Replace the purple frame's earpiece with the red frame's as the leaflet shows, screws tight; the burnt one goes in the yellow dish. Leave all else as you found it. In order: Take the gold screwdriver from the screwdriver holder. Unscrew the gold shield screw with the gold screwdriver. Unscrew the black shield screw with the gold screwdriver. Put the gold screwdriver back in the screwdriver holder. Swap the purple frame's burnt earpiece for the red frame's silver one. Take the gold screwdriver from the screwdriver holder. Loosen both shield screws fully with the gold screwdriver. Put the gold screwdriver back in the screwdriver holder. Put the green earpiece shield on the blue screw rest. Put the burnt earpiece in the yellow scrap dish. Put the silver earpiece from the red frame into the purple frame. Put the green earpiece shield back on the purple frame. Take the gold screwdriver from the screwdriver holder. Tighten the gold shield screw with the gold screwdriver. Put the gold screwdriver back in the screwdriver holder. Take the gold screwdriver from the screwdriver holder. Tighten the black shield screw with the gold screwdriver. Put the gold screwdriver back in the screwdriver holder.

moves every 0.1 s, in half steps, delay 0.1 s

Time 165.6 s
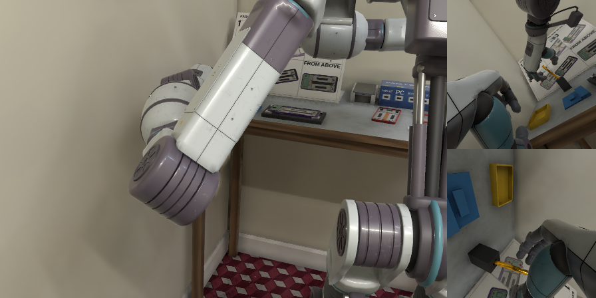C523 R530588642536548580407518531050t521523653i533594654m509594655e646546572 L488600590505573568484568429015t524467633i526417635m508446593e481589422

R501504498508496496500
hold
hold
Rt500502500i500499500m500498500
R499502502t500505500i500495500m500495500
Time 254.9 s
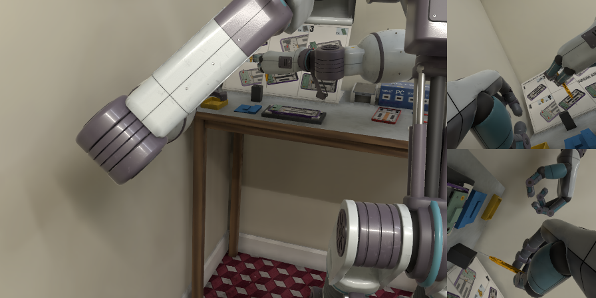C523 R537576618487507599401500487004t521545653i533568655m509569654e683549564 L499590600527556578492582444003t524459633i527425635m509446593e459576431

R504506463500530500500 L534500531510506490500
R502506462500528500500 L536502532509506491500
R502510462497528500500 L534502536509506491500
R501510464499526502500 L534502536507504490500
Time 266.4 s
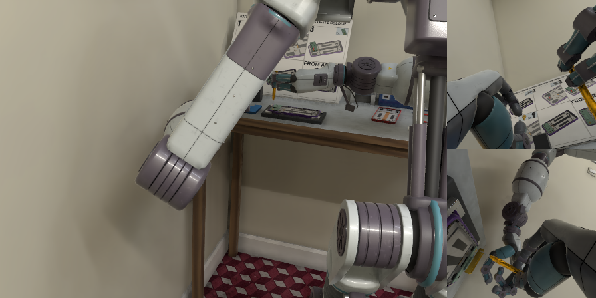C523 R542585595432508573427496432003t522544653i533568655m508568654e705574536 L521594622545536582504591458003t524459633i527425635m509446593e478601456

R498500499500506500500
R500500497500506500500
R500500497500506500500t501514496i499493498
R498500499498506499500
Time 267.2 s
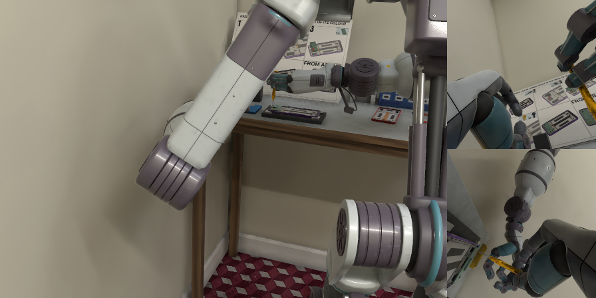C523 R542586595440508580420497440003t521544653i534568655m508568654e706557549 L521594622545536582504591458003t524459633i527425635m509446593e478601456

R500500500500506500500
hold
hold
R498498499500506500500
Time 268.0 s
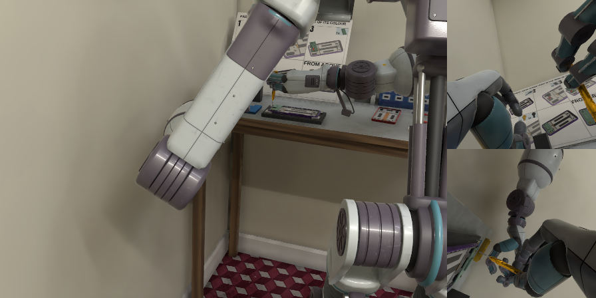C523 R542586595452508587413496452003t521544653i534568655m508568654e702549556 L521594622545536582504591458003t524459633i527425635m509446593e478601456

R497500498500526497500
R494500498498530499500
R491500499500532500500
R492500497500534500500e445538508
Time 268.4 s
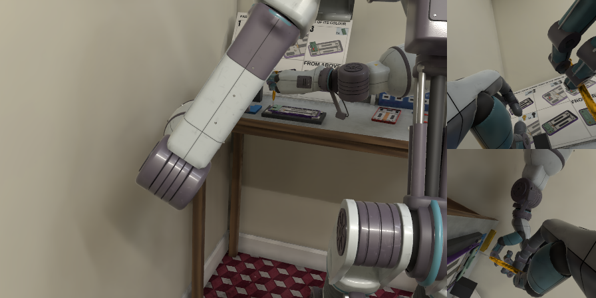C523 R542586595470508595405497470003t521544653i534568655m508568654e694548560 L521594622545536582504591458003t524459633i527425635m509446593e478601456

R491500496500536500500
R490498498500536500500e434548500
R491498499502538501500
R493498500502538501500e427552493
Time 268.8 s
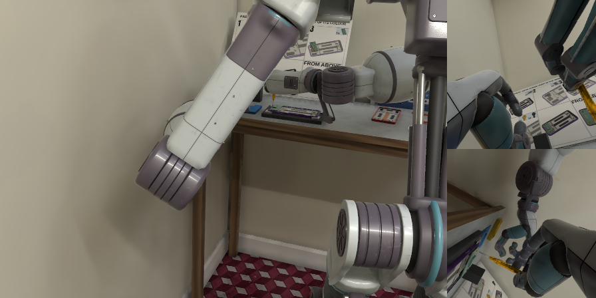C523 R541585595495508600400497495003t521544653i534568655m508568654e682556561 L521594622545536582504591458003t524459633i527425635m509446593e477601456

R491500499500536500500
R490500500500536500500
R492500501500534500500e429542487
R493500500500532500500
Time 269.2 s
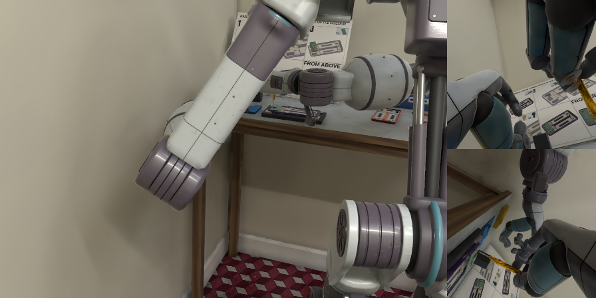C523 R541586595521508597402497521003t521544653i534568655m508568654e667567559 L521594622545536582504591458003t524459633i527425635m509446593e477601456

R493498500500528500500
R493500503500524500500
R495498504502518501500
R497500500502510501500
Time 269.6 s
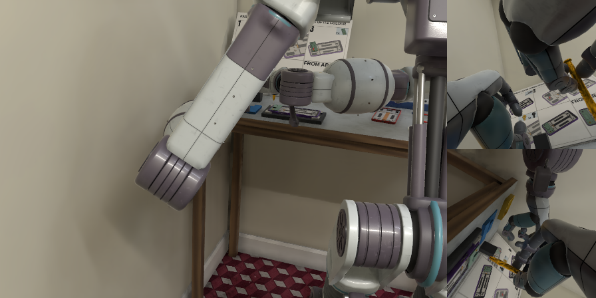C523 R540586596539508592408498539003t521545653i534568655m508568654e655573557 L521594622545536582504591458003t524459633i527425635m509446593e477601456

hold
hold
Re498490506
Re494468523
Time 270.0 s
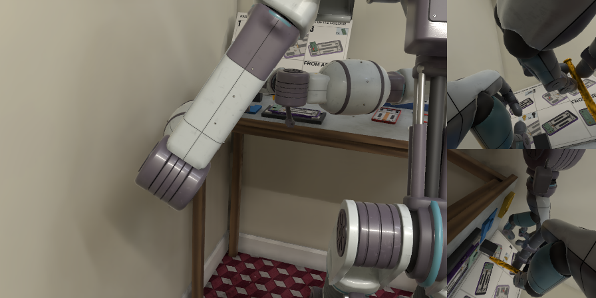C523 R540586595542508591409497542003t521545653i534568655m508568654e652575556 L521594622545536582504591458003t524459633i527425635m509446593e477601456

Re488446538
Re483436542
Re480434540
Re476434537
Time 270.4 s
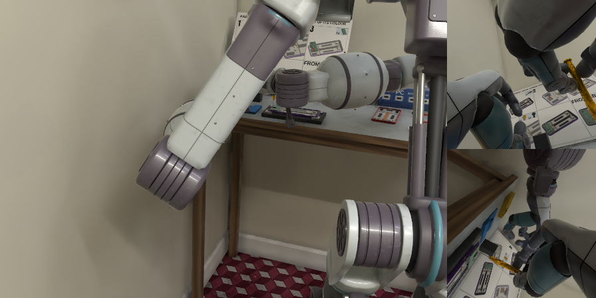C523 R540585596541507591409497542003t521545653i534568655m508568654e650565563 L521594622545536582504591458003t524459633i527425635m509446593e478601456

Re474434533
Re471432531
Re471432528
Re468434524
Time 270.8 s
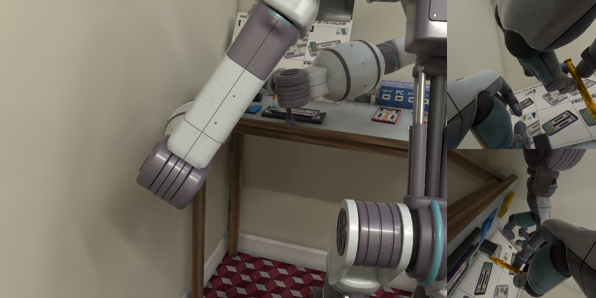C523 R540586596541507591409497542003t521545653i534568655m508568654e645550570 L521594622545536582504591458003t524459633i527425635m509446593e478601456

Re468436522
Re475454514
hold
hold
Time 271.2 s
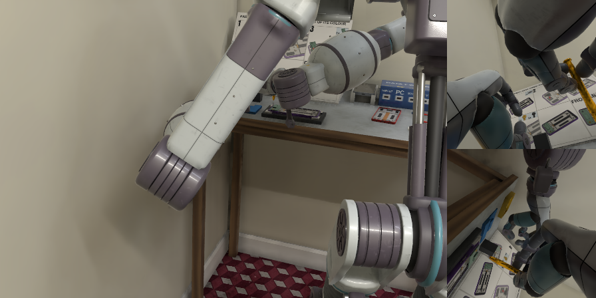C523 R540586596541507591409497542003t521545653i534568655m508568654e639537575 L521594621545536582504591458003t524459633i527425635m509446593e478601456

hold
R498500499497504498500e500512497
R497502500495506497500t501513496i498492497e500524493
R497504498e506528492
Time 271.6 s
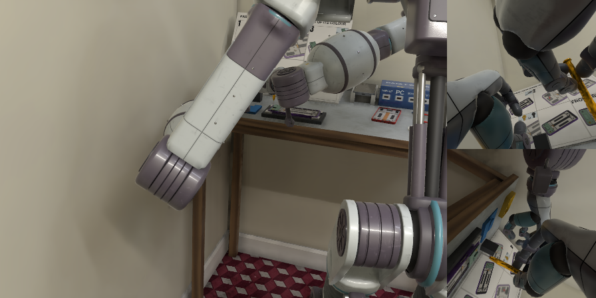C523 R540586595543509590410498544003t521545653i534568655m508568654e638538575 L521594622545536582504591458003t524459633i527425635m509446593e478601456

R500502497e509524491
hold
hold
hold
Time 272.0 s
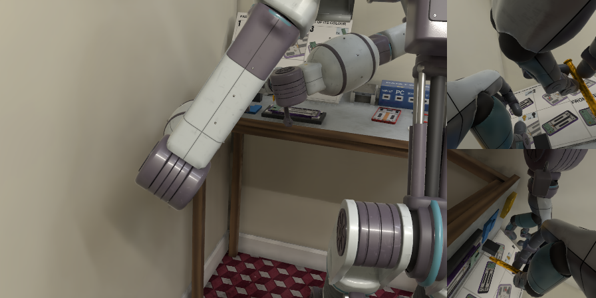C523 R540586595544509589410499544003t521544653i533568655m508568654e639542573 L521594622545536582504591458003t524459633i527425635m509446593e478601456

hold
R500502500e505514496
R500502503e510524492
R502504501e511528491
R500504500e511524491
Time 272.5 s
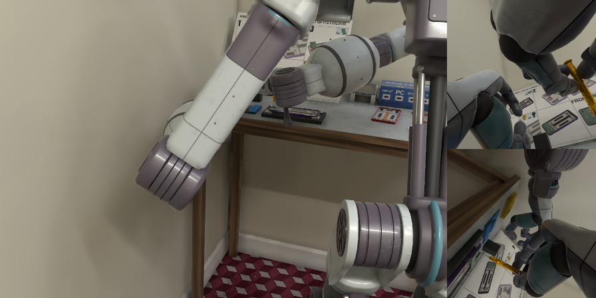C523 R540587595544509589410499544003t521544653i533568655m508568654e641545572 L521594621545536582504591458003t524459633i527425635m509446593e477601456

R500506500e510526490
R500506500e510524490
R500506500
hold
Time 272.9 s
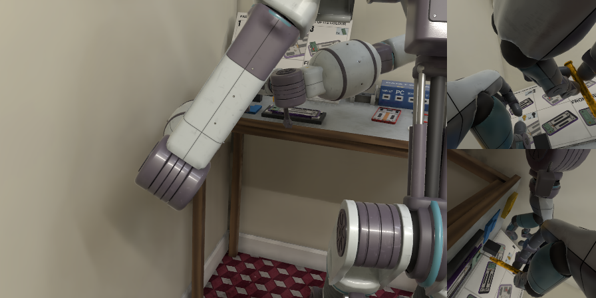C523 R540587595544509589410499544003t520544653i533568655m508568654e643550570 L521594621545536582504591458003t524459633i527425635m509446593e477601456

hold
R503504500500490500500e529516493
R507504497502480501500e557526488
R511504498500476503500e566528485
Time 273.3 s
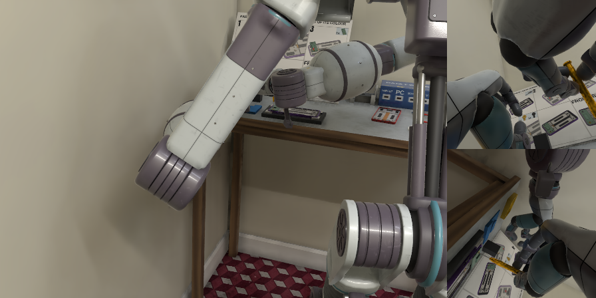C523 R540587595542509590409499542003t520544653i533567655m508568654e645552570 L521594621545536582504591458003t524459633i527425635m509446593e478601456

R511504498500476500500e566520485
R507504497500476500500
R506504499500474500500
R507504500500472500500
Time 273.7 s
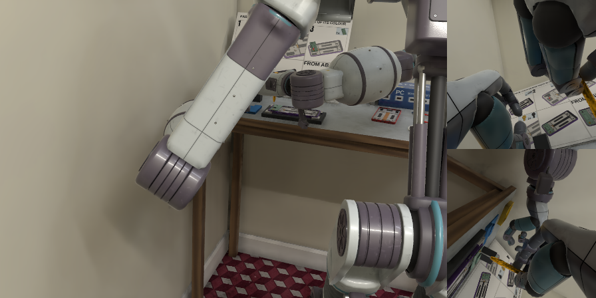C523 R541587595526509596403498526002t520545653i533567655m508568654e658555567 L521594621545536582504591458003t524459633i527425635m509446593e477601456

R507504500500470500500
R507504500498470499500e563480497
R507504500498472499500e568496486
R507504500500470500500
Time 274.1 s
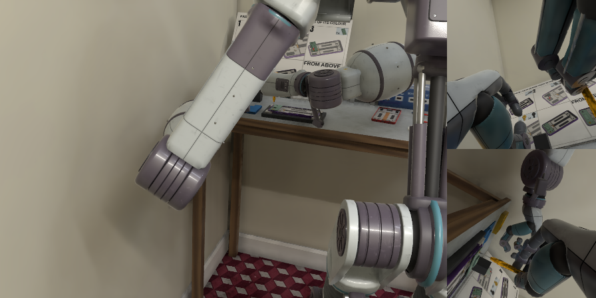C523 R541587595506509599400498506002t520545653i533567655m508568654e670550568 L521594621545536582504591458003t524459633i527425635m509446593e478601456

R508504503500470500500
R508504503500470500500
R506504502498470499500t504512496
R506504502498472499500
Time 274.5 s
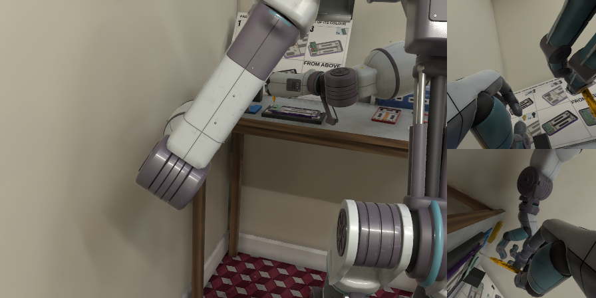C523 R541587595485508599401498485002t520545653i533567655m508568654e682545566 L521594621545536582504591458003t524459633i527425635m509446593e478601456

R506504502497472500500e541468497
R506504502499474502500
R508504503500476500500
R506504502498476499500
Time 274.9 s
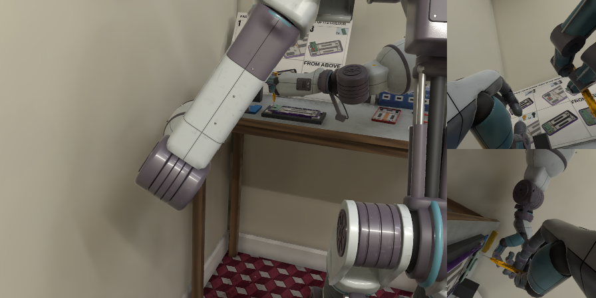C523 R542587595466508594406497466002t520545652i533567655m508568654e691540565 L521594621545536582504591458003t524459633i527425635m509446593e477601456

R505504503498480499500
R503504502500488500500
R502504501
R500504500498498499500
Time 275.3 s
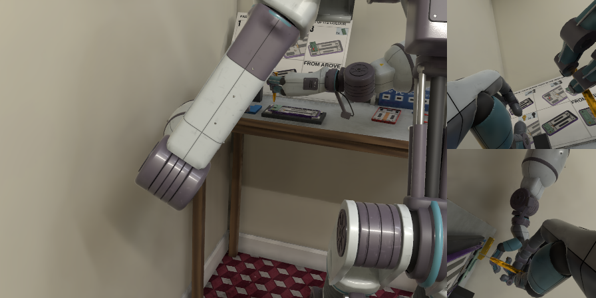C523 R542587595454508588411498454002t520545652i533567655m508568654e697539563 L521594621545536582504591458003t524459633i527425635m509446593e477601456

hold
hold
R502502501500492500500e508498496
R503502502500484500500
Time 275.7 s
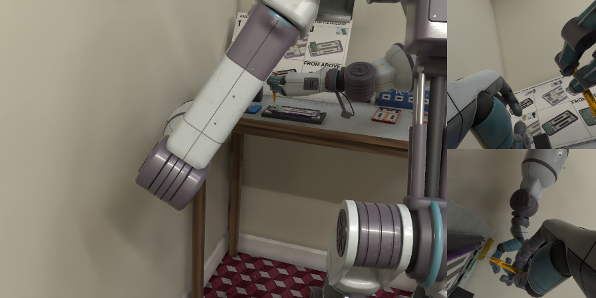C523 R542587595453509588412498453002t520545652i533567655m508568654e697538563 L521594621545536582504591458003t524459633i527425635m509446593e477601456

R504504505500480500500t505512497m500494497
R505504503500478500500
R504502501500478500500e528536471
R505502503498482499500e520526478
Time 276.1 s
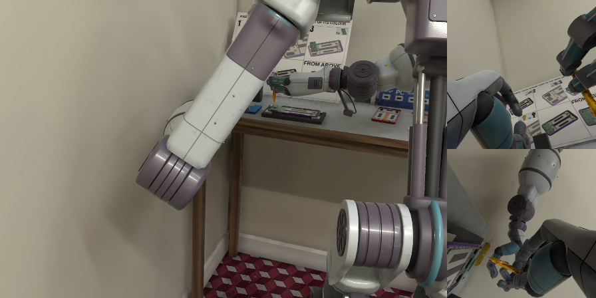C523 R542587595442508581419498442002t520545653i533566655m509568654e702542559 L521594621545536582504591458003t524459633i527425635m509446593e477601456

R504504505498482499500e508496496
R503504507500480500500
R503504507500478500500e476402549
R502504504498474499500
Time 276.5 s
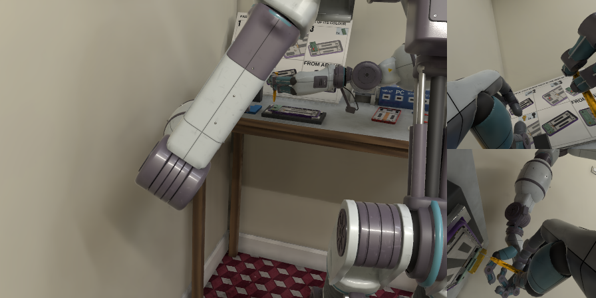C523 R543587595432508572427498431002t521545653i533567655m509567654e704540558 L521594621545536582504591458003t524459633i527425635m509446593e478601456

R502504504498472499500
R503504507498472499500
R503504507498472499500
R504504508500472497500
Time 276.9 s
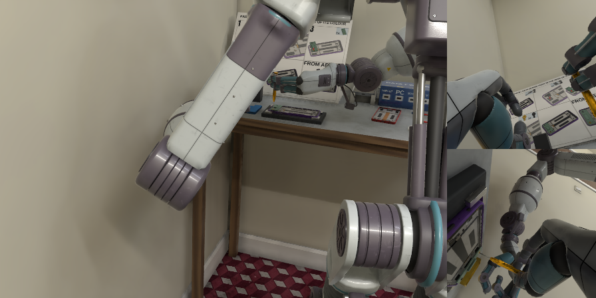C523 R543587596418508556444497417002t521545653i533566655m509567654e691511571 L521594621545536582504591458003t524459633i527425635m509446593e478601456

R504504508501472498500e452454520
R503504507500472500500e464480514
R503504507498472499500e468492512
R501502506500472497500
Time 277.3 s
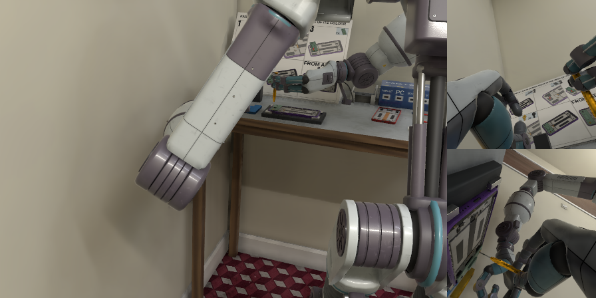C523 R544587596409508540459498409002t521545653i533567655m509567654e685505574 L521594621545536582504591458003t524459633i527425635m509446593e478601456

R501502508501472498500
R500504507500474500500
R501504506498476499500
R501502506498478499500
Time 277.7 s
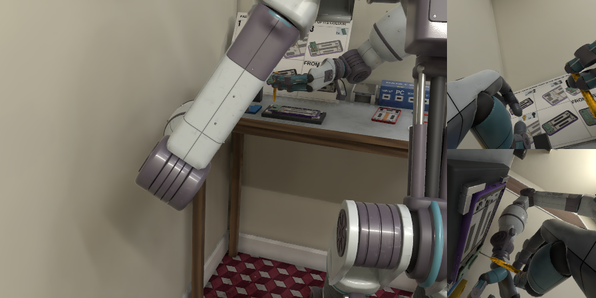C523 R544587597403508521478498402002t521545653i533567655m509567654e675502577 L521594621545536582504591458003t524459633i527425635m509446593e478601456

R498502506500478500500
R499504504500478500500
R499504504500482500500
R499502502500490500500
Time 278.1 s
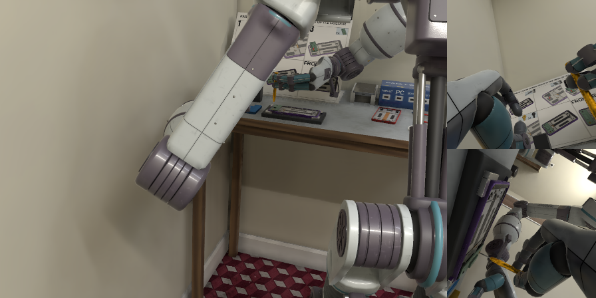C523 R544587597401509505495498400002t521545653i533567655m509567654e666501579 L521594621545536582504591458003t524459633i527425635m509446593e478601456

hold
hold
R500504500t505516495i499492497m499494497
Rt505518494i498491496m499492496e486492502
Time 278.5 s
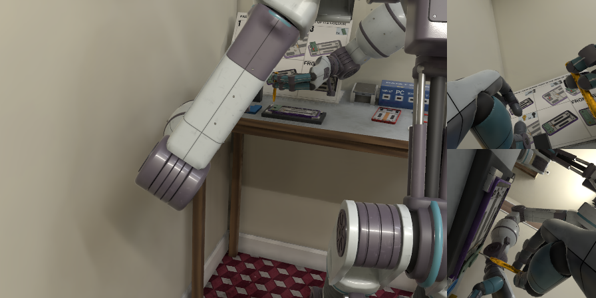C523 R544587597400508501499498400002t521545653i533566655m509567654e664502579 L521594621545536582504591458003t524459633i527425635m509446593e477601456

Rt505519494e472480502
Ri498490496m500491496e466474503
R500500500
R500496497e500496500
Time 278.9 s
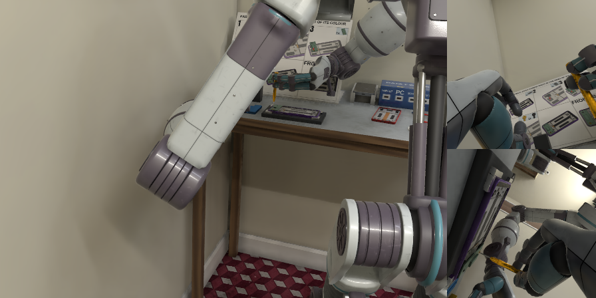C523 R544587597400508501499498400001t521545653i533567654m509567654e660498579 L521594622545536582504591458003t524459633i527425635m509446593e478601456

R500492500
R500494500500502500500
R498496496500510500500
R499496494500520500500
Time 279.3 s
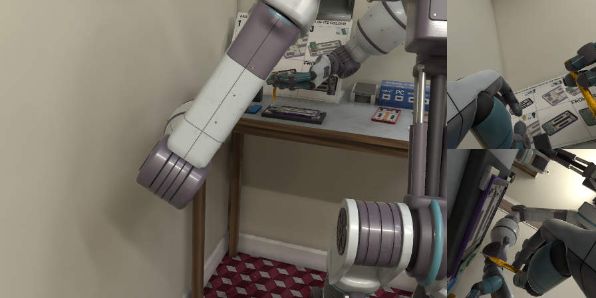C523 R544586597400508501498498400001t522545653i534566654m510567654e660497579 L521594622545536582504591458003t524459633i527425635m509446593e478601456

R500498493500524500500
R502500494500526500500
R499500494500528500500
R497502493500530500500
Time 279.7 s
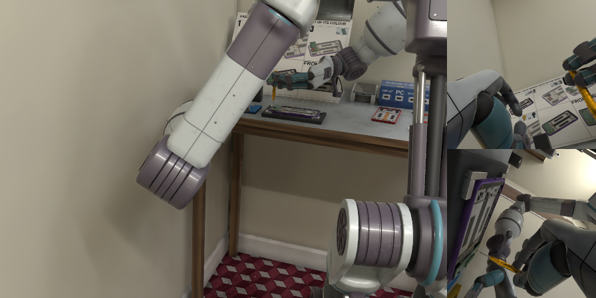C523 R543586596402508518482498402001t522545653i534566654m510567654e669496578 L521594621545536582504591458003t524459633i527425635m509446593e478601456

R497500493500530500500e564524486
R500500493498532499500
R500500493500532500500
R497498493500532500500
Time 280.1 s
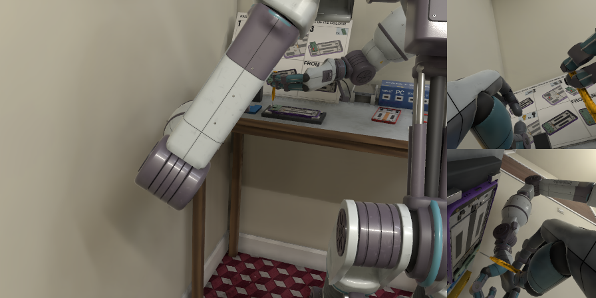C523 R543586596409509540460497408001t522545653i534566654m510567654e681501575 L521594621545536582504591458003t524459633i527425635m509446593e477601456

R496500492500532500500
R496500492500534500500
R497500493500532500500e568620452
R499500494500530500500e554622447
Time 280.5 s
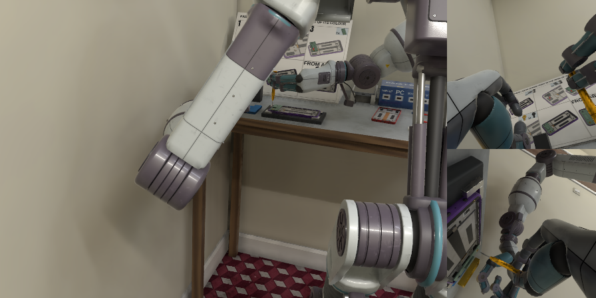C523 R542586596423509563437498423001t522545653i534566654m510567654e699524566 L521594622545536582504591458003t524459633i527425635m509446593e477601456

R499498494499528502500e539618444
R497498493499524502500e522594454
R497502493502520501500e507556476
R495500494502518501500
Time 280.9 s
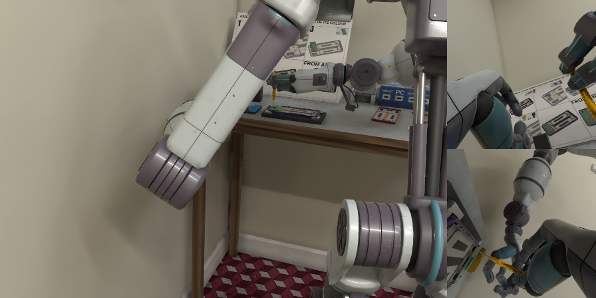C523 R543586595435509575424497435001t522545653i534566654m510567654e704540558 L521594621545536582504591458003t524459633i527425635m509446593e477601456

R493500495500524500500
R494500498500530500500
R494504498500534500500
R492502497500536500500
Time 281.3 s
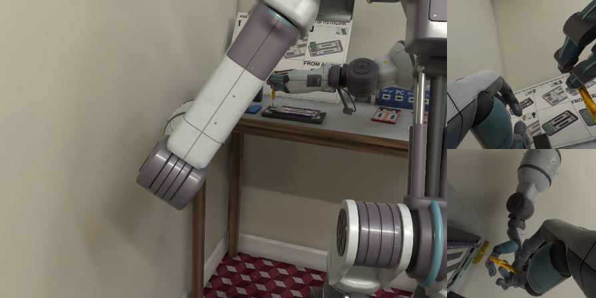C523 R542586595449509585414498449001t522545653i534566654m510567654e699538562 L521594622545536582504591458003t524459633i527425635m509446593e478601456

R492500497500538500500e443512522
R492502497500538500500
R492502497500536500500
R491500496500536500500e441540505
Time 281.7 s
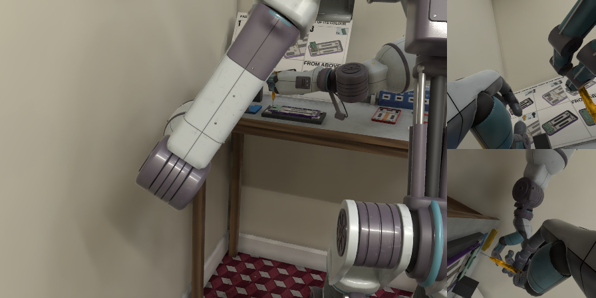C523 R542586595473509596404498473001t522545653i534566654m510567654e688541566 L521594622545536582504591458003t524459633i527425635m509446593e478601456

R492498497500536500500
R491498499500534500500
R491500499500534500500e436548497
R491498499502534501500
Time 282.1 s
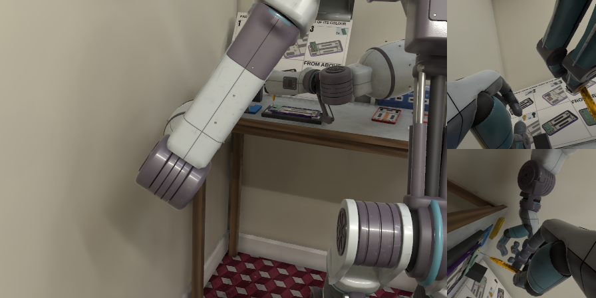C523 R541586595497509600400499497001t522545653i534566654m510567654e676549566 L521594622545536582504591458003t524459633i527425635m509446593e478601456

R490498500500534503500
R492498501500532503500e435542491
R493500500502530501500
R493500500500530500500
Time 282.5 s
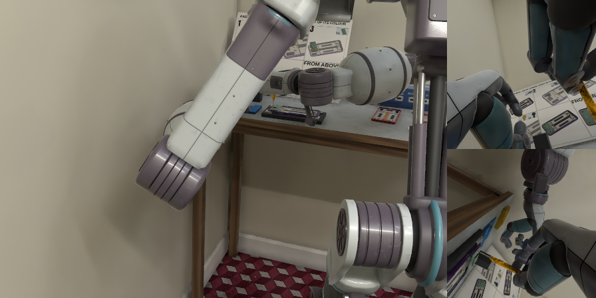C523 R541586595521509597402498521001t522545653i534566654m510567654e663559565 L521594622545536582504591458003t524459633i527425635m509446593e478601456

R493500500500528500500
R492500501502528501500e450556467
R493502503502522501500e464556465
R497502500
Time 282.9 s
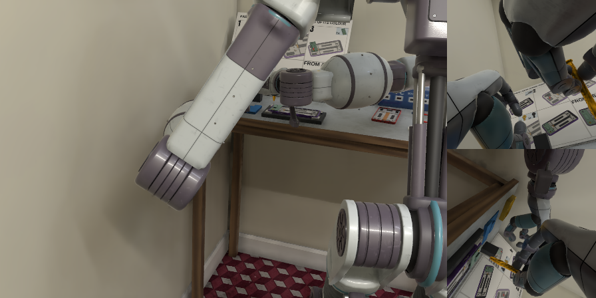C523 R540586595540509591409499541001t522545653i534566654m510567654e652568561 L521594622545536582504591458003t524459633i527425635m509446593e478601456

hold
Rt503520493i498491497
hold
hold
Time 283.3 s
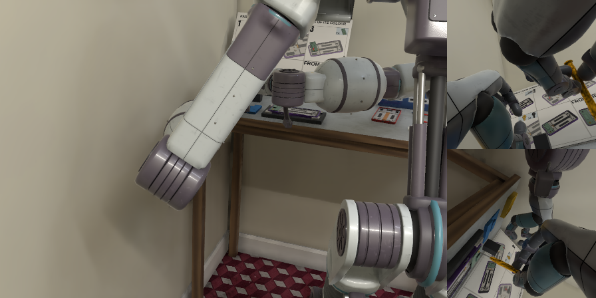C523 R540587595544509589411498545001t522546653i534567655m510567654e649571558 L521594622545536582504591458003t524459633i527425635m509446593e478601456

R500496500497500500500e505510493
R500492503493498500500e509516487
R500490500496496499500e514518488
R502492497500494500500e515516489
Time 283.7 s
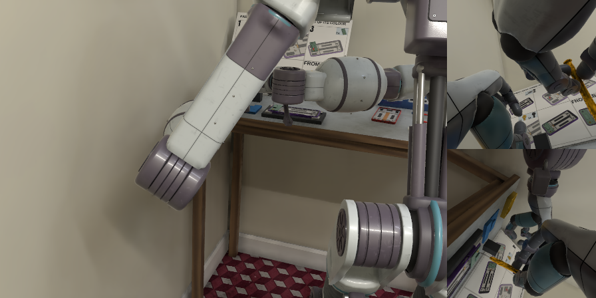C523 R540586595544511589410500544001t522546653i534567655m510567654e650573557 L521594622545536582504591458003t524459633i527425635m509446593e478601456

R502498497500496500500
R500498500
hold
hold
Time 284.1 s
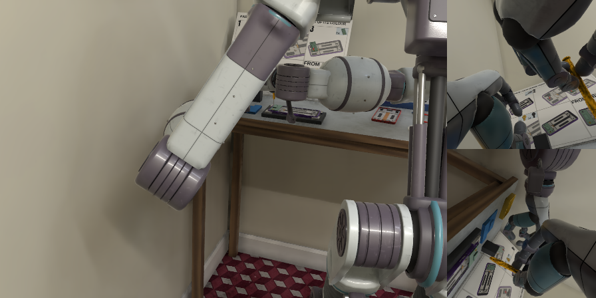C523 R540585595542512590409500542001t522546653i534567655m510567654e652575556 L521594622545536582504591458003t524459633i527425635m509446593e477601456

hold
R500502500 L500502500
Re502492494 L500504500e504492498
R500502500e502482490 Le508484499
R501502498e504472488 L501502498e511480498
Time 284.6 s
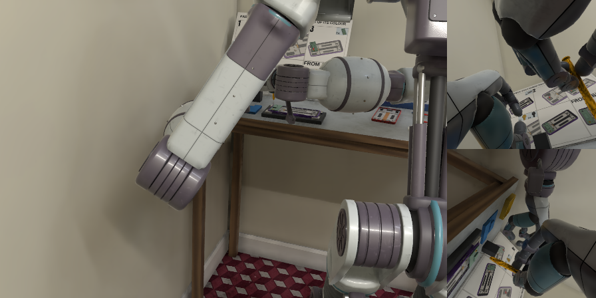C523 R540585595542511590409500542001t522546653i534567655m510567654e652575555 L521595622545536582504591458003t524459633i527425635m509446593e478601456

Re503470485 Le512478496
Re501462484 Le514474498
Re501456481 L498502499e516470499
R500504500e500454478 L498506499497500500500e516468499
